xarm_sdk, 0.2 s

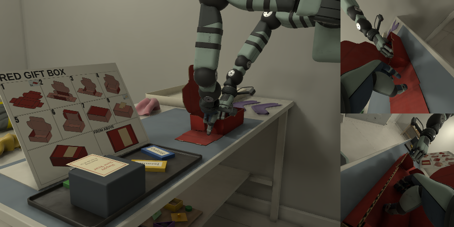R 449 -39 794, 0 0 -100, 3 100 0, 45, tips 13 7 104, 18 64 105, 4 65 105, -11 68 102. L 425 143 810, 19 -7 -98, -29 95 -13, 10, tips 12 -23 104, 13 -55 105, 5 -37 62, -8 -33 56. Base. Camera -48 1101 1123, 54 -81 -23, -83 -56 1
right.set_servo_cartesian([448.7, -39.1, 794.4, 179.9, 0.3, 178.1])
right.set_gripper_position(478)
right.move_thumb(13.4, 6.7, 104.5)
right.move_index(17.9, 64.1, 104.7)
right.move_middle(3.7, 65.1, 104.7)
right.move_ring(-10.9, 67.6, 102.3)
left.set_servo_cartesian([425.4, 143.5, 810.1, -172.5, 8.9, -161.7])
left.set_gripper_position(108)
left.move_thumb(12.5, -23.1, 104.5)
left.move_index(12.7, -55.0, 104.9)
left.move_middle(4.9, -36.9, 62.2)
left.move_ring(-8.5, -33.4, 55.7)
base.move(0.0, 0.0, 0.0)

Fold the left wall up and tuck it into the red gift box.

right.set_servo_cartesian([446.2, -44.1, 776.9, 180.2, -0.1, 178.1])
right.set_gripper_position(323)
right.move_thumb(13.4, 18.7, 103.5)
right.move_index(17.0, 63.1, 104.8)
right.move_middle(2.8, 65.1, 104.7)
right.move_ring(-10.8, 67.8, 102.3)
left.set_servo_cartesian([422.5, 171.1, 818.4, -177.4, 3.2, -145.1])
left.set_gripper_position(132)
left.move_thumb(12.6, -21.4, 104.5)
left.move_index(12.3, -56.6, 105.0)
left.move_middle(4.8, -36.8, 62.1)
left.move_ring(-8.4, -33.6, 56.0)
base.move(-0.1, 0.0, 0.0)
